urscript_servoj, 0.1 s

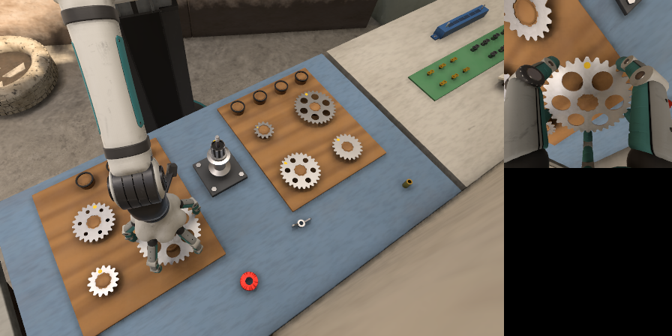R joints 5 60 77 0 43 -11, 694 -52 71, 1 0 -100, 99 11 1, 137, tips 0 -78 148, 73 -24 148, 44 61 148, -45 62 148, -72 -23 148. Torso joints 805. Base. Camera 942 21 770, -43 20 -88, 33 94 5
servoj([0.0829, 1.0404, 1.3374, 0.0021, 0.7547, -0.1988])
rq_move(34)
set_thumb([0.000, -0.078, 0.148])
set_index([0.073, -0.024, 0.148])
set_middle([0.044, 0.061, 0.148])
set_ring([-0.045, 0.062, 0.148])
set_little([-0.072, -0.023, 0.148])
set_torso([0.805])
set_base([0.000, 0.000, 0.0000])

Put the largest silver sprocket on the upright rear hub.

servoj([0.0458, 0.9102, 1.4673, 0.0005, 0.7659, -0.2718])
rq_move(58)
set_thumb([0.000, -0.076, 0.148])
set_index([0.069, -0.022, 0.149])
set_middle([0.043, 0.058, 0.149])
set_ring([-0.042, 0.058, 0.149])
set_little([-0.069, -0.022, 0.148])
